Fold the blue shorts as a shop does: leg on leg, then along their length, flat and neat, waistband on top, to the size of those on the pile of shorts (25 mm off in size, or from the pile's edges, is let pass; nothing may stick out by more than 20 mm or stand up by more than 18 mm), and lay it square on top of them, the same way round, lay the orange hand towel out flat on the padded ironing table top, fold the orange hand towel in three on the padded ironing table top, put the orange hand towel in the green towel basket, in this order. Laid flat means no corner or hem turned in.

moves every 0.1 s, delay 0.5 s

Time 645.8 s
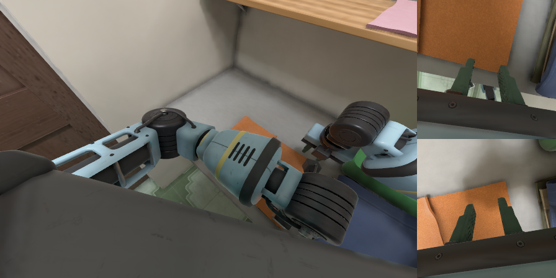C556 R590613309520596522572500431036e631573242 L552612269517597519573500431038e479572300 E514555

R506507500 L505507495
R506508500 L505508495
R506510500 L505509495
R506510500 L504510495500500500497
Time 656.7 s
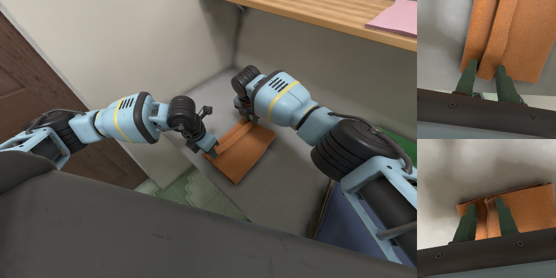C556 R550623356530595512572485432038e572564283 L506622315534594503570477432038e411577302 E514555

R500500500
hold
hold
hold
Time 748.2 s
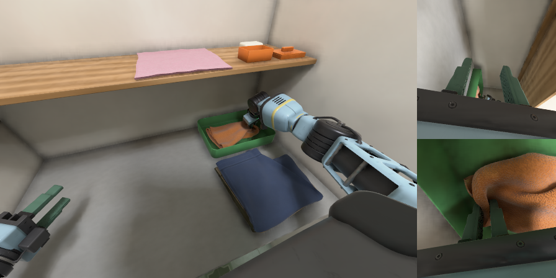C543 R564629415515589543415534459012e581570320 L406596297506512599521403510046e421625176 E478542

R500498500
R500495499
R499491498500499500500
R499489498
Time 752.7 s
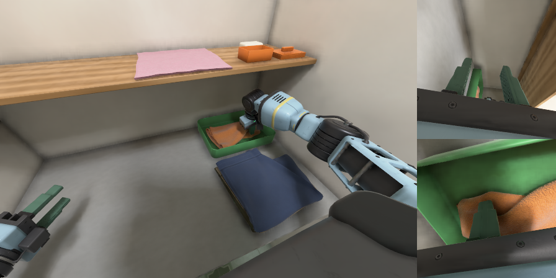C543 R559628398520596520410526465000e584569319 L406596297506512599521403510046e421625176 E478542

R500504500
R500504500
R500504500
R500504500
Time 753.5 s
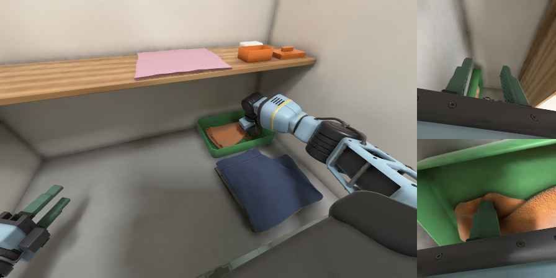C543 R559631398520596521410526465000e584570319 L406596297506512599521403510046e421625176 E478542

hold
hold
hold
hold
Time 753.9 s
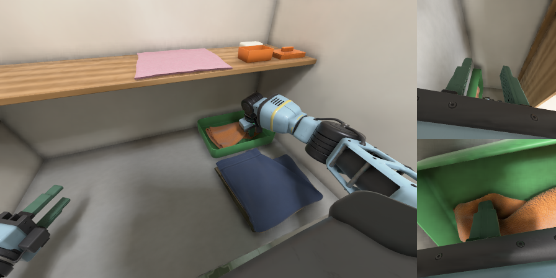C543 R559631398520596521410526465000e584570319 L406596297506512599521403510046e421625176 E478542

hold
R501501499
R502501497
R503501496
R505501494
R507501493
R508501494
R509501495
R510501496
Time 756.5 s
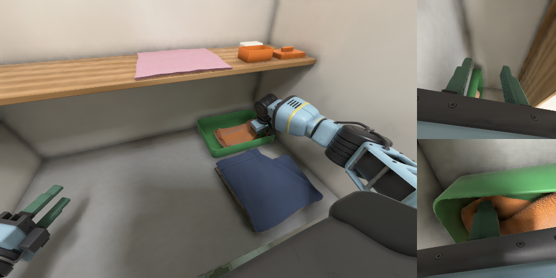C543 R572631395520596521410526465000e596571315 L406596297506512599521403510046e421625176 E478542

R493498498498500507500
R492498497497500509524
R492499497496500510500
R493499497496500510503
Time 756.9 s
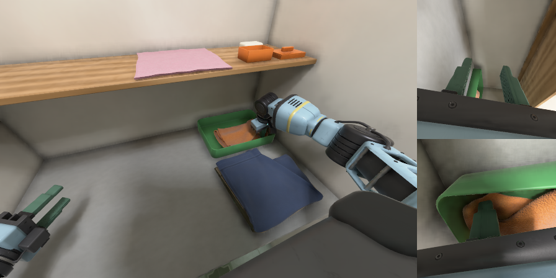C543 R572629395520596521410526465010e596570315 L406596297506512599521403510046e421625176 E478542

R495500498497500509500
R497502499497500507500
R499503499498500505500
R500504499498500504500
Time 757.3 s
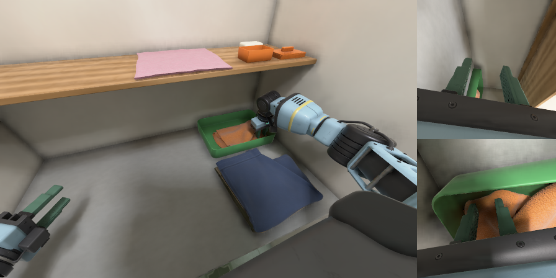C543 R569628394509598517408515464033e597570315 L406596297506512599521403510046e421625176 E478542

R501504500499500503500
R500503501499500503500
R500502501
hold
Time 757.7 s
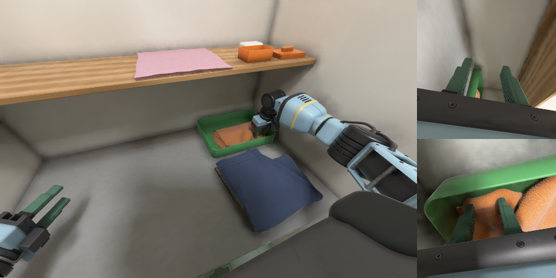C543 R567629393497599512407502464036e597571315 L406596297506512599521403510046e421625176 E478542

hold
hold
R500501499
R500502499
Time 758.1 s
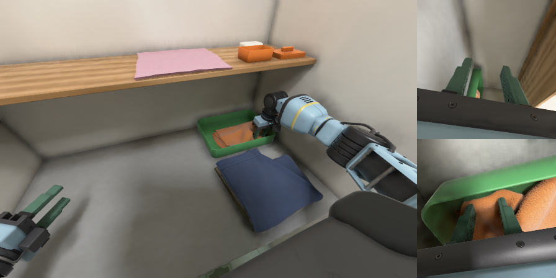C543 R568630393492599510407497464036e597571315 L406596297506512599521403510046e421625176 E478542

R500503500
R500503500
R500503500
R500503500
R500503500
R500503500
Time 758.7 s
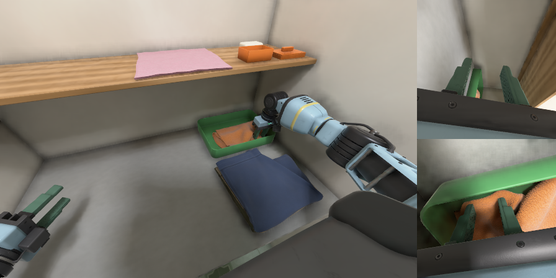C543 R567631393493599511407497464036e597572315 L406596297506512599521403510046e421625176 E478542

R500504500
R500500500
hold
hold
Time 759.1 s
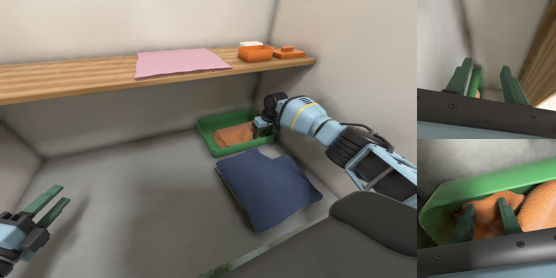C543 R567632393492599511407497464036e596572315 L406596297506512599521403510046e421625176 E478542

hold
hold
hold
hold
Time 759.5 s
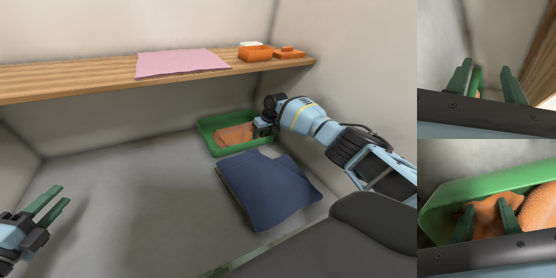C543 R567631393492599511407497464036e596572315 L406596297506512599521403510046e421625176 E478542

R500502500499499501500
hold
R500502500499500501500
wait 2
R500502500500500501506
R499502499499500501500
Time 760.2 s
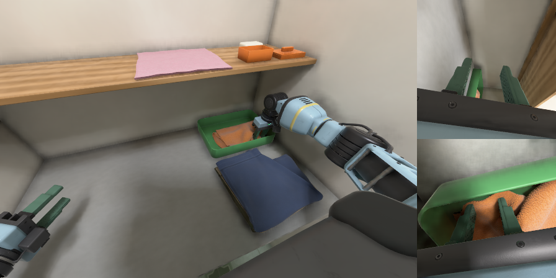C543 R567632393492599510407496463036e596572315 L406596297506512599521403510046e421625176 E478542

R498502499499500502511
R496501499499500502500
R496501498499500502510
R495501498499501502500
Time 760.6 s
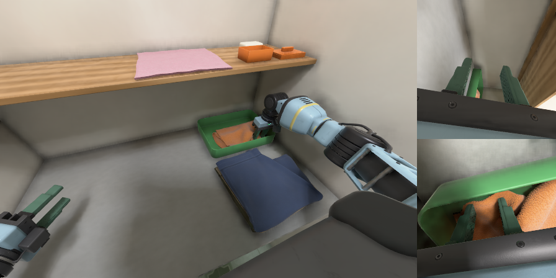C543 R567632393490599509407495464039e596572315 L406596297506512599521403510046e421625176 E478542

R496501499499502502509
R494502499499503502500
R495502499499504501510
R494502499500504501500
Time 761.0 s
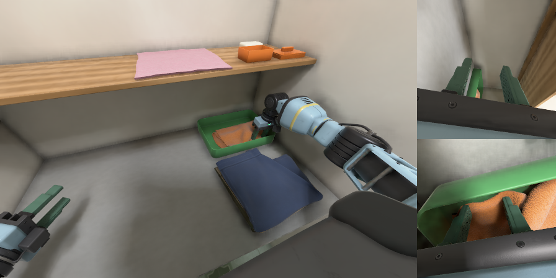C543 R566632392488599508407492463059e596572315 L406596297506512599521403510046e421625176 E478542

R495502500500505500510
R494502501499506500500
R494502501499506500511
R493502501500506500500
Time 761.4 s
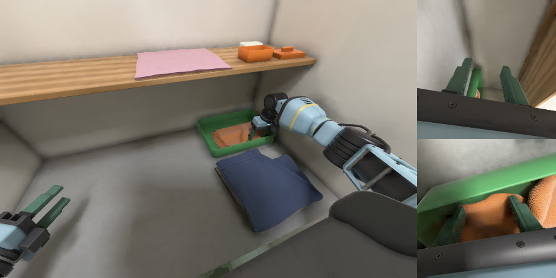C543 R564631392487599508406490467078e595573315 L406596297506512599521403510046e421625176 E478542

R494503501500505499510
R493502500500505499500
R494502501500505499500
hold
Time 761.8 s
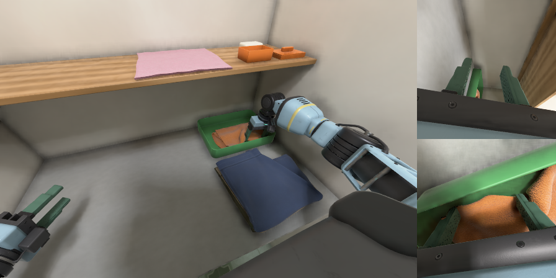C543 R561631392488599509404490475098e594573315 L406596297506512599521403510046e421625176 E478542

R498502500
R499502500
hold
hold
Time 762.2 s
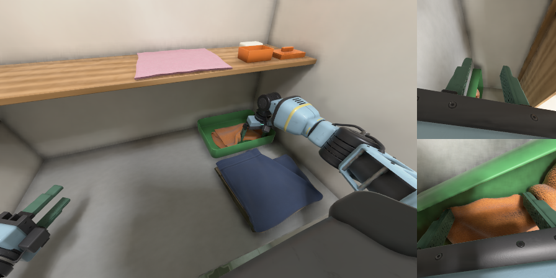C543 R559631392491599510402493483108e593573316 L406596297506512599521403510046e421625176 E478542

R500497500
R499494500
R499492500500501501500
R500490500
R501489500
R500489500499501500500
R500489500
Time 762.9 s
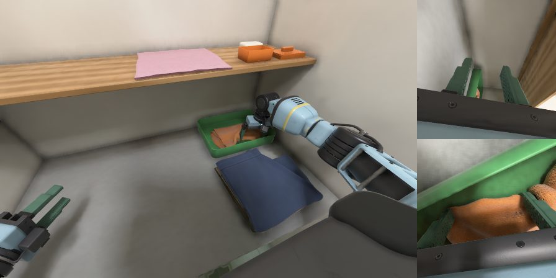C543 R558630392491599510402493483108e593573316 L406596297506512599521403510046e421625176 E478542

R500490500
R500491500500499500500
R499492500501499500493
R498494500502498500500
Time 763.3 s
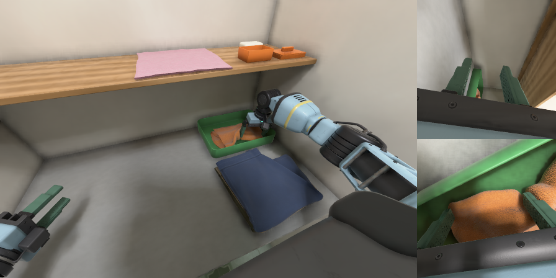C543 R558626392490599510402492484108e593571316 L406596297506512599521403510046e421625176 E478542

R496496500503497500493
R491496500503496500500
R488496499504495499493
R484497498505495499500
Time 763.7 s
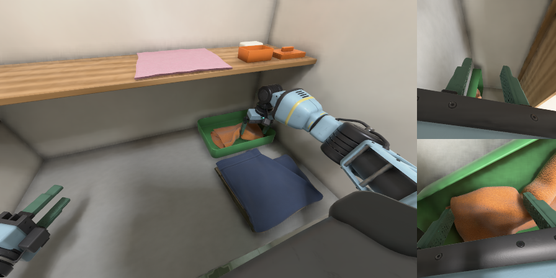C543 R558622392491599510402492484107e594570316 L406596297506512599521403510046e421625176 E478542

R482498497505495499494
R480498497504495500500
R480498497504495500495
R481499497504495499500
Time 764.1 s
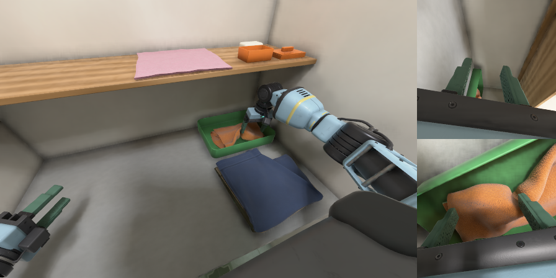C543 R555620392490599514403493479088e595570316 L406596297506512599521403510046e420625176 E478542

R481499496504496499496
R482499497503496500500
R485499498502497500500
R492500499
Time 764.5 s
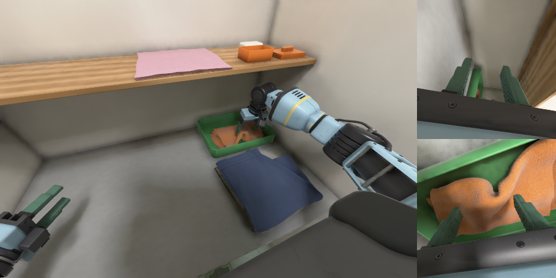C543 R547619391490597520404496471076e594571316 L406596297506512599521403510046e421625176 E478542

R497500499
hold
R500500500
R501500500500500500496
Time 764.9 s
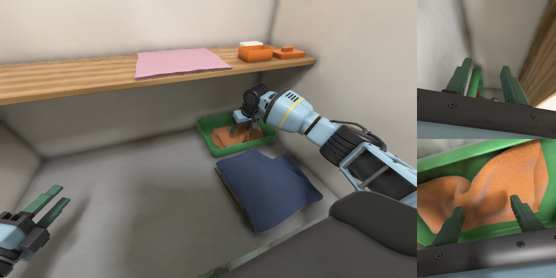C543 R539618390489596525406499465072e592572316 L406596297506512599521403510046e421625176 E478542

R504500500
R507500500500500500494e506496499
R510500500500501500500
R511500501500501499494
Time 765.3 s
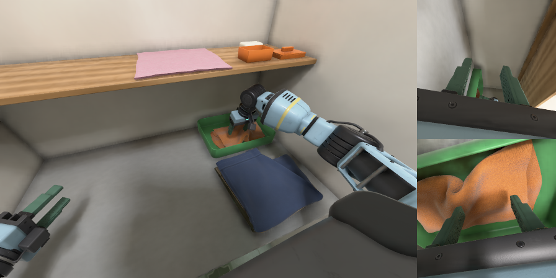C543 R538618389489596525407499464072e592572316 L406596297506512599521403510046e421625176 E478542

R511503500499501499500
R511503500499502500493
R511503500500502500500
R509503500500501499493
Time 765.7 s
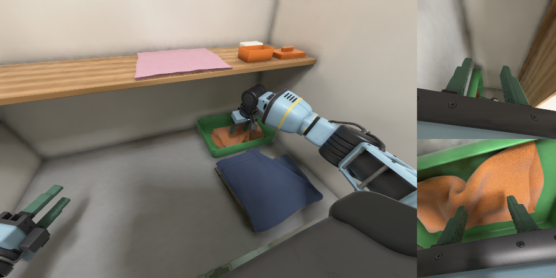C543 R540618389489596525407499464062e594571316 L406596297506512599521403510046e421625176 E478542

R507503500499501499500
R505504499498501499500
R503506499497501499500
R502507499497501499500
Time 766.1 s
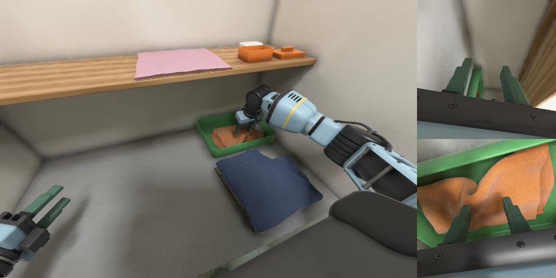C543 R545619389491596525406499467049e597571315 L406596297506512599521403510046e421625176 E478542

R502508499497501499500
R501510499497501499500
R501511499497501499500
R501510499
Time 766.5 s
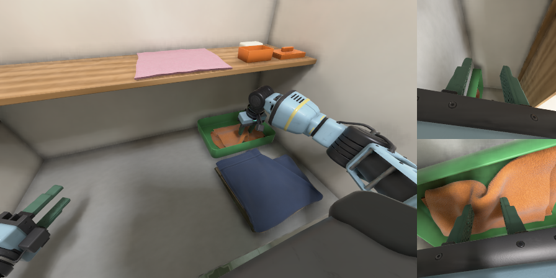C543 R548621389492597523405500468042e597572315 L406596297506512599521403510046e421625176 E478542

R501509500498500499500
R500508500498500499500
hold
hold
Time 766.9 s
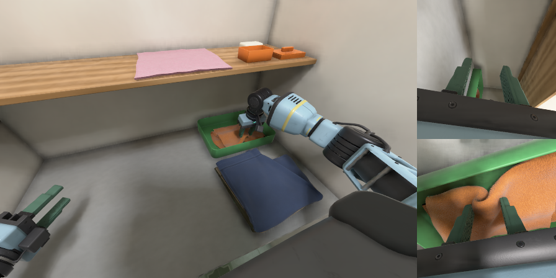C543 R548625389494598518405500470042e594573315 L406596297506512599521403510046e421625176 E478542

hold
hold
R500501500
R500503500499500500500
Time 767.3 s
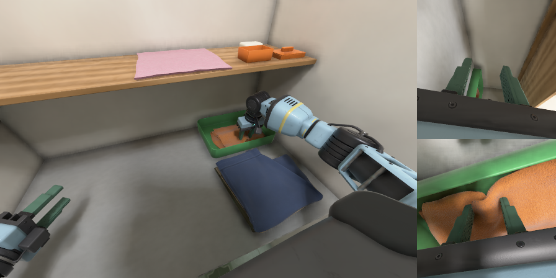C543 R549628389495599515405500470042e593574315 L406596297506512599521403510046e421625176 E478542

R500504500
R500504500
R500504499
R500504499
R500504500
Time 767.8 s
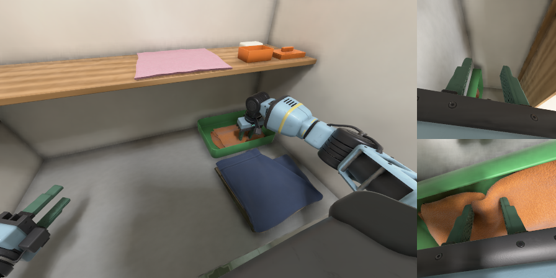C543 R549629389496599515405500470042e592574316 L406596297506512599521403510046e421625176 E478542

R500504500
R500505500
R500505500
R500500500
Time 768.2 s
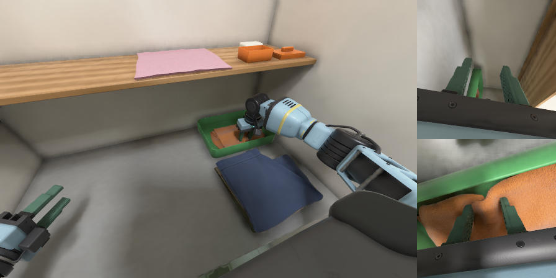C543 R549630388495599515405500470042e592574315 L406596297506512599521403510046e421625176 E478542

R500499500
hold
hold
hold
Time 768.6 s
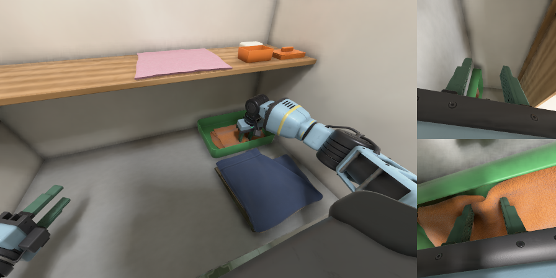C543 R549631389495599515405500470042e592575316 L406596297506512599521403510046e421625176 E478542

hold
R500502500
hold
R500503500
hold
R500503500500501500507
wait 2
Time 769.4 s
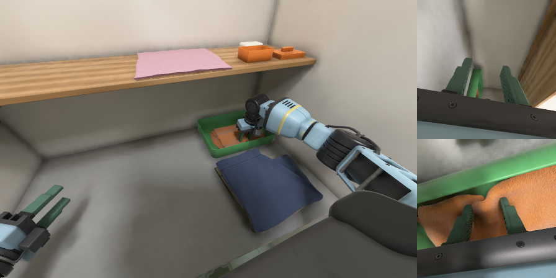C543 R549631389495599515405500470042e592575315 L406596297506512599521403510046e421625176 E478542

hold
R501503500499500500507
hold
R500503501500500500507
hold
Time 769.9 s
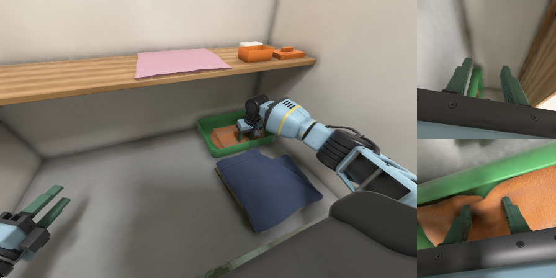C543 R549631389495599515404500471049e592575315 L406596297506512599521403510046e421625176 E478542

R500502501500500500507
R501503501
R500503501500500500507
hold
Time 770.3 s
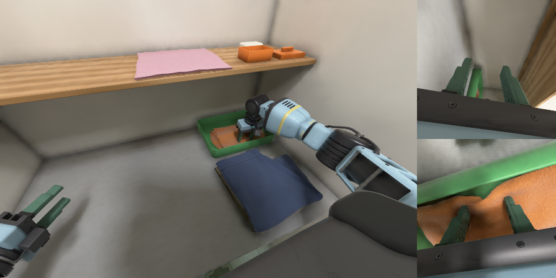C543 R549631389495599515404500471062e592575315 L406596297506512599521403510046e421625176 E478542

R500502501499500500507
R501503501
R500503501500500500507
hold
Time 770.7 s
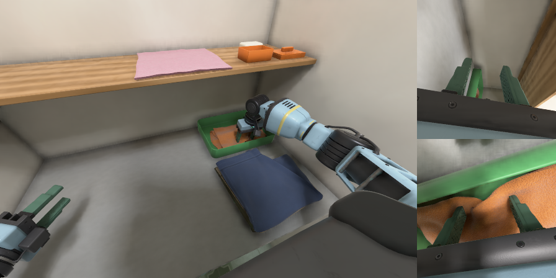C543 R549631389495599515404500471075e592575315 L406596297506512599521403510046e421625176 E478542

R501503501500500499508
hold
hold
hold
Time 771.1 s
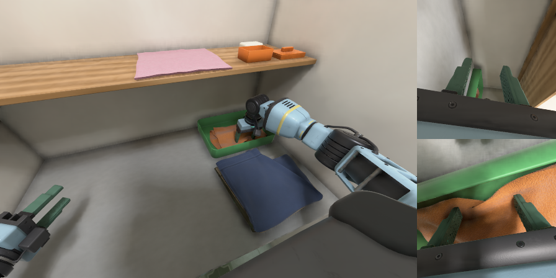C543 R549631390495599515404499471088e591575316 L406596297506512599521403510046e421625176 E478542

R500503501500500500507
hold
hold
hold
hold
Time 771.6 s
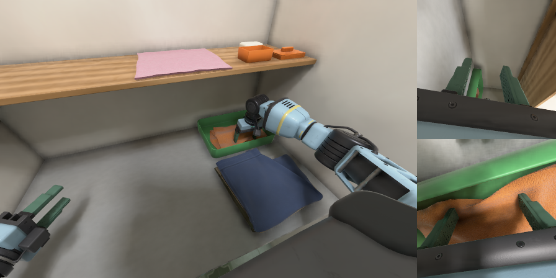C543 R549631390495599515404500471095e591575316 L406596297506512599521403510046e421625176 E478542

hold
R500498500
R501496500501500500500
R501495500
R500492500
R499490500501500500500
R500490500501500500497
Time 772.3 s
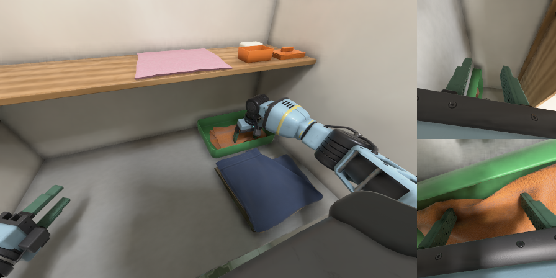C543 R549631390495599515404500471101e591575316 L406596297506512599521403510046e421625176 E478542

R500490500501500500500
R500489500502500500500
R500489500503499501500
R499490501504499501500
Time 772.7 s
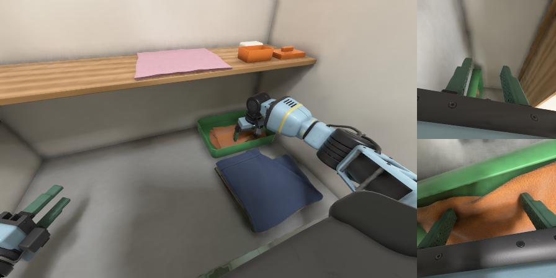C543 R549628390495599516404500471102e592574315 L406596297506512599521403510046e421625176 E478542

R496492500505499502500
R493492499506499502503
R491492498507500502500
R488492498507499502500
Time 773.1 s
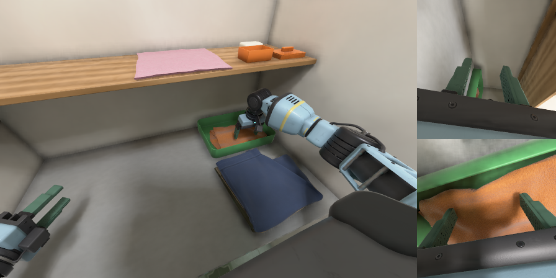C543 R549624390495598519404501470099e595572315 L406596297506512599521403510046e421625176 E478542

R486492498507499503500
R485493497507499503500
R486495496506499502500
R487495496505499502500
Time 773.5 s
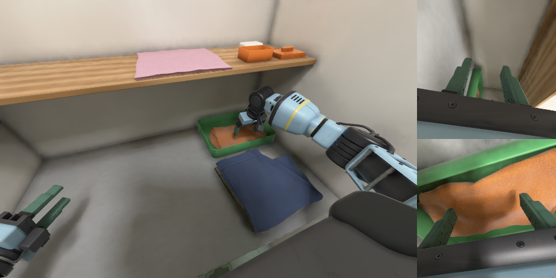C543 R547620389492596527405500469102e598573314 L406596297506512599521403510046e421625176 E478542

R487496497505499502500
R489497497504499501500
R494498498502500501500
hold
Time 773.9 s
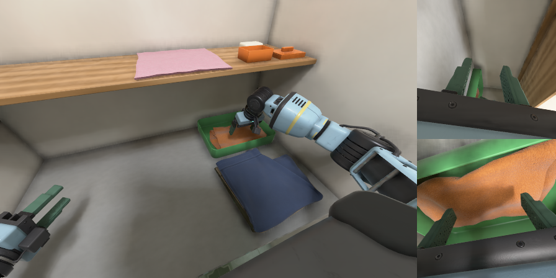C543 R541616388488592537405500468102e600573312 L406596297506512599521403510046e421625176 E478542

R500500500500500500500
hold
R499500500
R494500499501499500500
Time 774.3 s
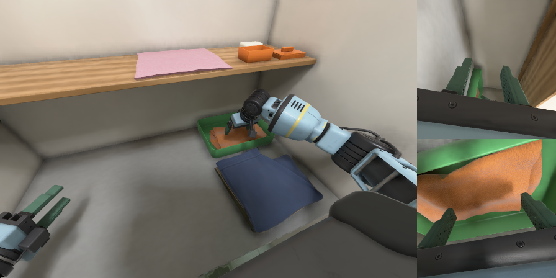C543 R536615387485589542406500467102e600574312 L406596297506512599521403510046e421625176 E478542

R489499498
R485499496501498500500
R482498496501498501500e493499503
R480498495502498501500e492499504
R480498495502498500500
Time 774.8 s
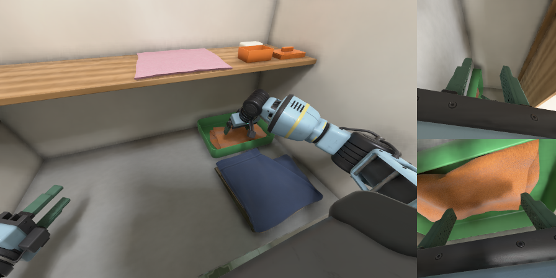C543 R536614387485589543406500467102e600574312 L406596297506512599521403510046e421625176 E478542

R480498495501498500500
R481497496502498501500
R483499496502498501500
R488499497501498500500
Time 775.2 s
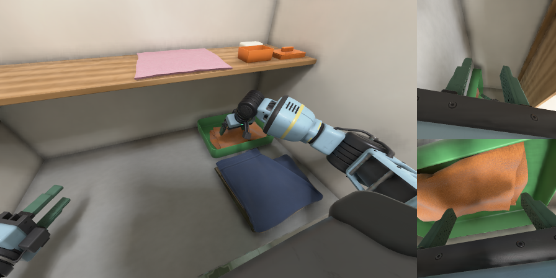C543 R528614385483588544407500464102e597575314 L406596297506512599521403510046e421625176 E478542

R493499498
hold
hold
hold
